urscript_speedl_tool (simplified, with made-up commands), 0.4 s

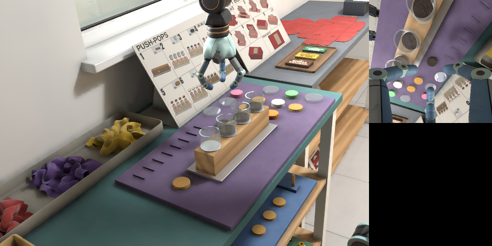R 59 482 1078, 0 100 -1, -79 1 62, 56, tips 0 -36 137, 31 18 137, -31 18 137. Base. Camera 651, -5 48 87, 99 10 0

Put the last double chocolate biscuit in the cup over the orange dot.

speedl(in_tool([-0.033, 0.026, 0.071, -0.01, -0.01, 0.70]), a=5)
rq_move(154)
set_thumb([0.000, 0.000, 0.000])
set_index([0.000, 0.000, 0.000])
set_middle([0.000, 0.000, 0.000])
set_base([0.000, 0.000, 0.000])
